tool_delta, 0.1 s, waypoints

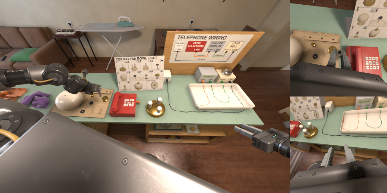R 475 475 167, -24 64 73, 95 0 31, 35. L -330 512 460, 7 80 59, 98 4 -18, 15. Base. Head 22 53. Camera 705, 0 80 61, 100 0 0

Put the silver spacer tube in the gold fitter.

R500500500 L506566490481497519496
